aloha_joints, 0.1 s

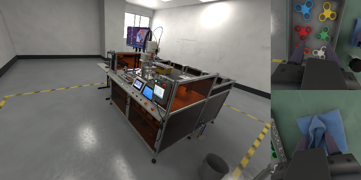R joints 36 -14 -32 49 15 -69 22, 642 26 140, 38 -2 -93, -3 -100 1, 48. L joints 20 -1 0 91 -8 -95 5, 592 229 218, 28 -1 -96, -5 -100 0, 56. Torso joints 503. Base. Camera -187 -1099 777, -73 53 -44, 54 83 10
[0.350, -0.021, 0.008, 1.587, -0.136, -1.653, 0.080, 0.59, 0.629, -0.251, -0.553, 0.861, 0.258, -1.199, 0.388, 0.51, 0.503, 0.000, 0.000, 0.000]

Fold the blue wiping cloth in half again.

[0.350, -0.021, 0.009, 1.587, -0.136, -1.653, 0.080, 0.59, 0.664, -0.288, -0.567, 0.812, 0.270, -1.200, 0.403, 0.51, 0.503, 0.000, 0.000, 0.000]
